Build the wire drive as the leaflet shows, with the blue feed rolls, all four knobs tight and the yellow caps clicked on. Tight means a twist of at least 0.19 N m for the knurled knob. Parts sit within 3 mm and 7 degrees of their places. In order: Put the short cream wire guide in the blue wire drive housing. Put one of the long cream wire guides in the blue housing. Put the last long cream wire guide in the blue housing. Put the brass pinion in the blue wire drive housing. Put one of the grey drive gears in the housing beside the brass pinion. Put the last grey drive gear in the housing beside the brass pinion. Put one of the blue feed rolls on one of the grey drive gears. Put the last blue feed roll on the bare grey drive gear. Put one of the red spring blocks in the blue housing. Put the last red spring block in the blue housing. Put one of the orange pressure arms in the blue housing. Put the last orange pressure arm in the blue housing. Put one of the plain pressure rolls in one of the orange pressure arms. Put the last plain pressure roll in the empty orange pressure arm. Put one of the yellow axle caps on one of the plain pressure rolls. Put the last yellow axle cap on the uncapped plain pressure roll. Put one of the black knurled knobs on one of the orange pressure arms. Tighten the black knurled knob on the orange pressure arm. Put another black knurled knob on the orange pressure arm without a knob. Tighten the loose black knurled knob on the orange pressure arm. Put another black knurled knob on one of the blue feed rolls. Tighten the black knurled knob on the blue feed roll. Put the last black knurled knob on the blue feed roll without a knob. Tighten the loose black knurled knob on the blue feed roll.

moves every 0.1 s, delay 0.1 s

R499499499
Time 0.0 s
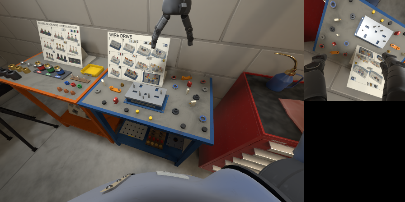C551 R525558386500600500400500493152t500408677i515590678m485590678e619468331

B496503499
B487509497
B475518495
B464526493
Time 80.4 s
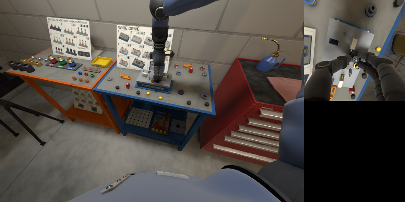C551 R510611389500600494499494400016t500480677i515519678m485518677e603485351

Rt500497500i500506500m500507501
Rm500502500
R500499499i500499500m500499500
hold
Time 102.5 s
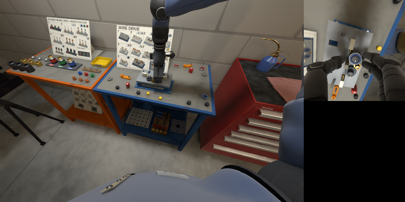C551 R510611388499600498494498400045t500465676i515533678m485533678e606487351

R500488499
R504479498500502500500
R512474495500505500500t500497500i500503500m500504500e514488487
R526477490500509500500e527491482
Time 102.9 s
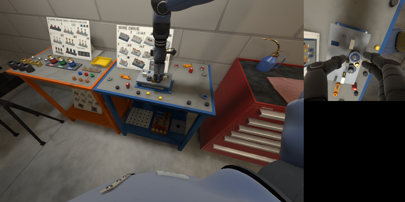C551 R512605388499600498492498400045t500465676i515533678m485533678e607485349

R539485485500513500500e539498478
R550493484500516500500e548506476
R556497484500518499500e552510473
R557500482500519499500e553512470
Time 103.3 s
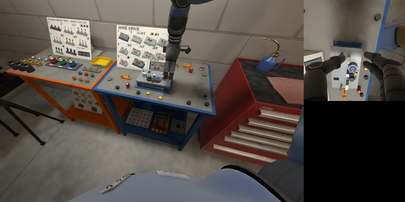C551 R530600382498600499473499404051t500463676i515536678m485537678e623483340

R557500480500519499500e552513467
R559501478500519499500e552515464
R560503477500520499500e551519462
R561508476500520499500e551524460
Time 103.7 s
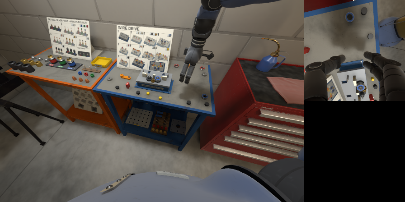C551 R555601374498600500447499415051t500463676i515536678m485537678e645488325

R560513478500519499500e547530461
R553525483499516498500e540533469
R544534488499514498500e531533477
R529535492500510498500e520527487
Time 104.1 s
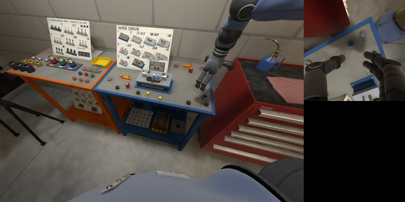C551 R578609366499600500427499432051t500463676i515536678m485537678e665500309

R516529495500506499500e512520494
R505518497
R500510498
R498504498
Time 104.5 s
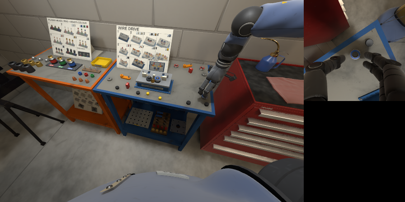C551 R585620365499600500422499438051t500463676i515536678m485537678e671508306

hold
hold
R500503499
R500509499
R499514499
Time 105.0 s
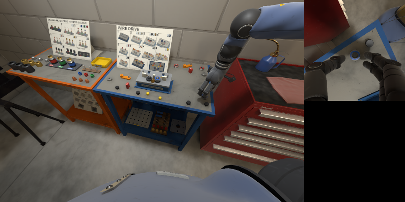C551 R584621365500600500422500438051t500463676i515536678m485537678e671509306

R499514499
R499510499
R499505499
R499502498
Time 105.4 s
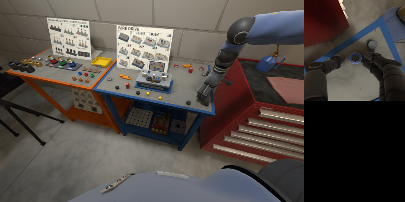C551 R585628364500600500422500438051t500463676i515536678m485537678e671512308

hold
hold
Rt500504500i500496500m500496500
hold
Ri500496500m500496500
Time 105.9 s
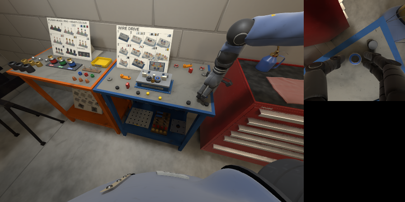C551 R585629364499600500422500438050t500463676i515536678m485536678e671513308

Rt500504500i500496500m500496500
Rt500504500i500496500m500496500
Ri500496500m500496500
Rt500504500i500496500m500496500
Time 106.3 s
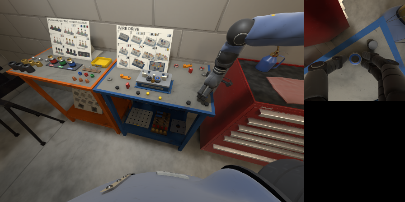C551 R585629364500600500422500438039t500469676i515530678m485531678e671513308

Ri500496500m500496500
Rt500504500i500496500m500496500
Rt500504500i500496500m500496500
Rt500499500i500496500m500496500
Rt500502500i500499500m500498500
Rt500508497i500495498m500495498
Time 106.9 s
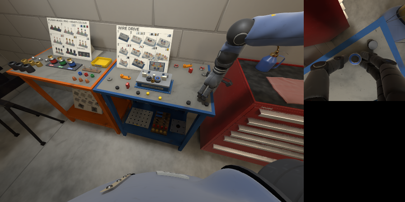C551 R585628364500600500422500438031t500472676i515526678m485526678e671513308

Rt500514495i500492497m500492497
Rt500514495i500491497m500491497
R499499499t500514496i500490497m500490497
Rt500513496
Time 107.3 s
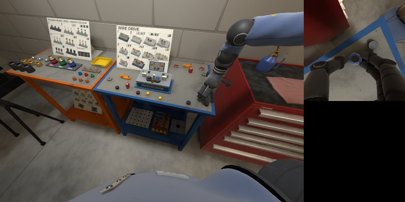C551 R585629364500600500422500438028t500474675i515524677m485525677e671513308

hold
hold
R499496499
R499493500
R499487500e500494496
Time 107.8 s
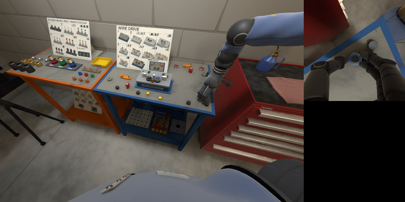C551 R585629364500600500422500438028t500474676i515524677m485525677e671513308

R499482499
R498476499
R498474499
R499479500
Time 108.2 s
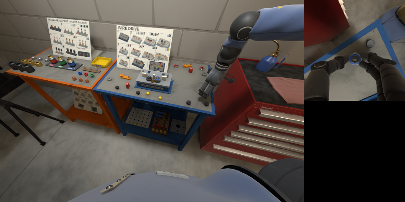C551 R585623364500600500422500438028t500474676i515524677m485525677e671509306

R499486499
R499492499
R499496499
hold
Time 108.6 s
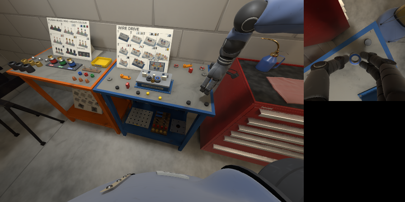C551 R585616365499600500422500438028t500474676i515524677m485525677e671507305

hold
R493494501
R484488504500498500500
R470477509500496500500e479479518
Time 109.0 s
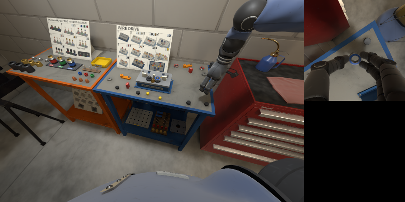C551 R583614365500600500422500438028t500474676i515524677m485525677e670507305

R458469513500494500500e470471524
R446466515500493500500e461468530
R440471516500492500500e457472534
R440482517500492501500e455479536
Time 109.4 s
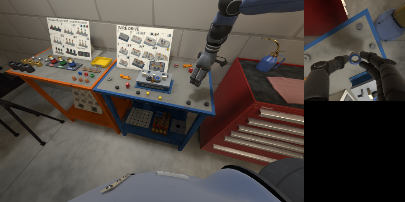C551 R564602371500600500428500431028t500474676i515524677m485525677e658494316

R441493517500492501500e456487536
R442499518500492501500e454492536
R441500519500491501500e453494535
R440500518500491501500e452495532
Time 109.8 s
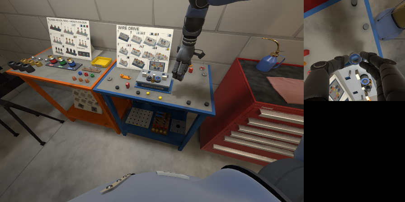C551 R540600379500600499437499423028t500474676i515524677m485525677e637486332

R439500516500492501500e451497530
R438500516500492501500e450498528
R440500517501492501500e449500526
R447500516501493501500e456501521
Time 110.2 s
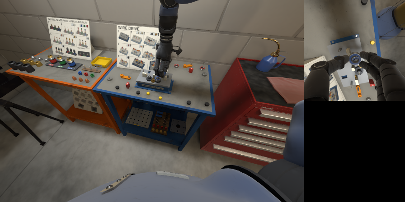C551 R514600387500600498447498415027t500475676i515524677m485525677e614483345

R456500513500494502500e464504517
R470506508500496501500e476507513
R483513503501497501500e486510510
R493513500
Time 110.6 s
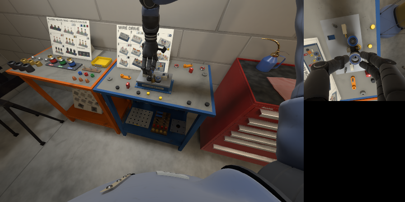C551 R498602392499600498453498412027t500475676i515524677m485525677e597483353

R498508499
hold
hold
hold
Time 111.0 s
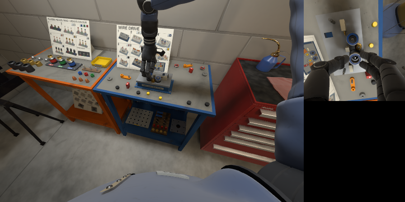C551 R497606392498600499454498411027t500475676i515524677m485525677e595486354

R499500499
R500502499
R500503499
R499502499
R499502498
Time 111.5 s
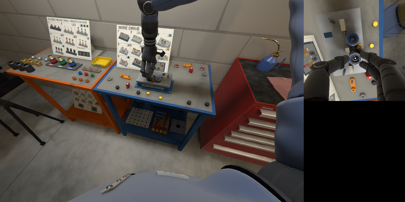C551 R497607392498600499454498411027t500475676i515524677m485525677e595486355

R499502498
R499503499
R499504499
R499505499
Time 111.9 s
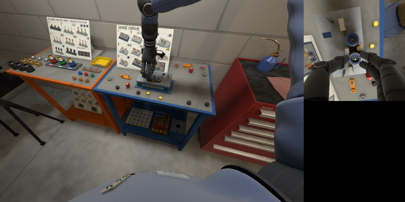C551 R497609392498600499454498411027t500475676i515524677m485525677e595487355

R499504499
R499502499
hold
hold
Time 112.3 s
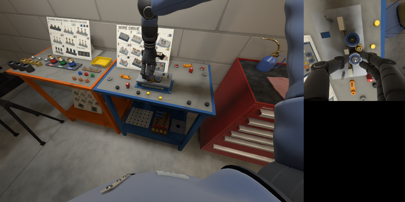C551 R497611392498600499454498411027t500475676i515524677m485525677e595489356

Rt500509497i500493498m500492498
Rt500503499i500497499m500497499
Rt500499500i500501500m500501500
Rt500498500i500502500m500502500
Rt500497500i500503500m500503500
Rt500496500i500504500m500504500
Rt500494500i500507500m500506500
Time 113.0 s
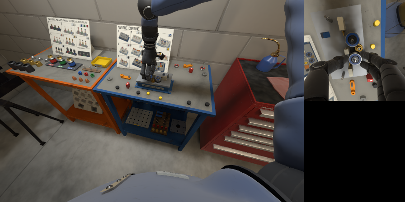C551 R497611392498600499454498411033t500471676i515527677m485528678e595489356

hold
Rt500496501
hold
hold
hold
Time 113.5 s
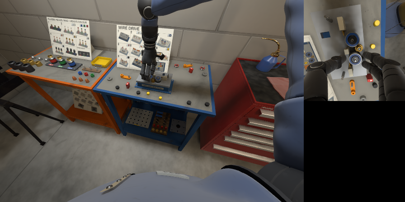C551 R497611392498600499454498411045t500465676i515533678m485533678e595489356

R499494499
R498488498500502500500
R490478497500509500500
R481473497500517500500t500504500i500497501m500497501e488490499
R469479495500529499500t500505500i500496501m500496501e477495504
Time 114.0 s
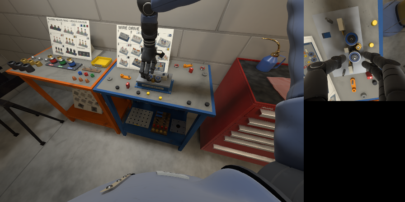C551 R496606391498600499450498414046t500465677i515533678m485533678e595487355

R460489493500539499500m500496500e470504510
R456498493500544499500t500503499i500498499e466512514
R456500493500545499500t500501500i500498500e464513514
R457506493500545499500m500499500e463517515
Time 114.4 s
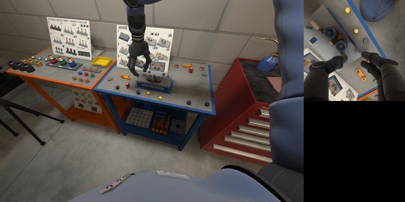C551 R481601390498600500413499450037t500470677i515530678m485530678e583487358

R457514494500546499500i500499500e462523516
R462523495500542499500e463522514
R470528496500532500500e469513508
R481526498501520500500e479509505
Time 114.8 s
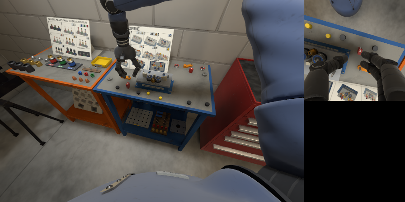C551 R464607387501600500401501513036t500470677i515528678m485529678e566494364

R492519499501509501500e491510504
R498511499
hold
hold
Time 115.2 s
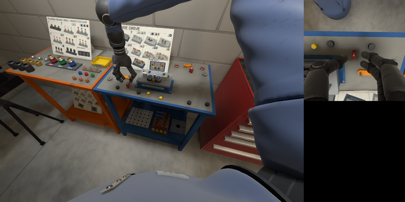C551 R459615387500600500405500531036t500470677i515528678m485529678e561497365

R499499498500500500500
hold
R499501499t500501500m500499500
R500506500500498500500t500504499i500498499m500497499
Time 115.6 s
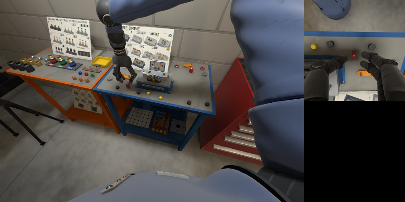C551 R459616387500600500405500531036t500470677i515528678m485529678e561497365

R500511501500497500500t500502500i500499500m500498500
R500515500500497500500t500502500i500499500
R500515500500497500500t500506498i500495499m500495499
R500511500t500502500i500497500m500497500
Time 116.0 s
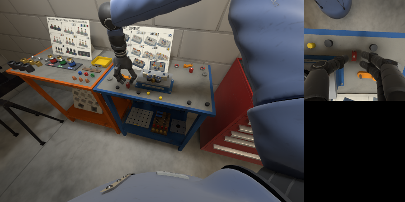C551 R460620388500600500404500528032t500473676i515527678m485527678e561500367

R500505500t500504499m500497499
R500502499t500498501m500500501
Rt500502500i500499500m500498500
Rt500498501i500500501m500501501
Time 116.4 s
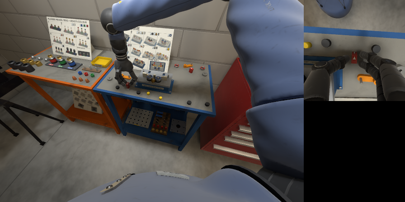C551 R460624388500600500404500526025t500476676i515524678m485524677e561502367

Rt500501501i500499501m500498501
Rt500503500i500496500m500496500
Rt500504500i500494500m500495500
Rt500505500i500494500m500494500
Rt500504500i500495500m500495500
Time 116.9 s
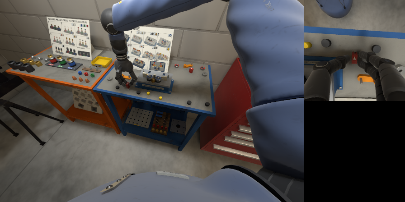C551 R460624388500600500404500526020t500478676i515521678m485520678e561502367

Rt500504500i500495500m500495500
Rt500499500i500494500m500494500
Rt500503499i500497499m500497499
Rt500509496i500494497m500494497
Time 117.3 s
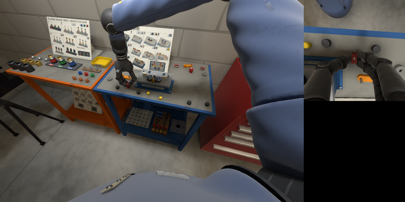C551 R460624388500600500404500526013t500481677i515517679m485516679e561502367

Rt500515494i500492496m500492496
Rm500491496
Rt500513495i500491496m500490496
hold
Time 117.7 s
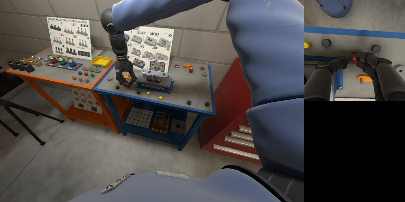C551 R460624388500600500404500526010t500482676i515516678m485515678e561502367

hold
R499497499
R500493498
R500487498
